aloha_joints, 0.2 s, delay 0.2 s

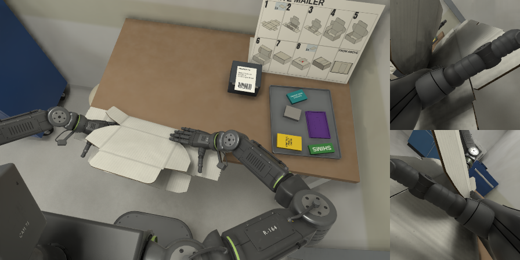R joints 64 62 -94 103 124 -34 -72, 436 -162 797, 4 24 -97, 15 96 24, 81, tips 103 1 26, 23 130 67, 3 132 82, -15 122 82, -33 105 70. L joints 52 61 -82 102 113 -40 -69, 422 168 769, 3 -18 -98, -9 98 -18, 81, tips 103 -1 27, 20 -124 77, 5 -134 79, -14 -124 78, -34 -103 72. Torso joints 681. Base. Camera 124 -215 1652, 41 6 -91, 17 -98 1
[0.912, 1.065, -1.431, 1.787, 1.970, -0.695, -1.212, 1.00, 0.103, -0.001, 0.027, 0.020, -0.124, 0.077, 0.005, -0.134, 0.079, -0.014, -0.124, 0.078, -0.034, -0.103, 0.072, 1.121, 1.084, -1.636, 1.806, 2.162, -0.600, -1.257, 1.00, 0.103, 0.001, 0.026, 0.023, 0.130, 0.067, 0.003, 0.132, 0.082, -0.015, 0.122, 0.082, -0.033, 0.105, 0.070, 0.681, 0.000, 0.000, 0.000]

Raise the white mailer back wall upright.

[0.931, 1.052, -1.458, 1.777, 1.921, -0.709, -1.160, 1.00, 0.103, 0.000, 0.026, 0.034, -0.117, 0.084, 0.004, -0.122, 0.094, -0.018, -0.112, 0.091, -0.033, -0.104, 0.071, 1.161, 1.058, -1.688, 1.802, 2.073, -0.608, -1.181, 1.00, 0.102, 0.000, 0.026, 0.026, 0.120, 0.082, 0.009, 0.117, 0.096, -0.015, 0.122, 0.081, -0.033, 0.105, 0.070, 0.679, 0.000, 0.000, 0.000]
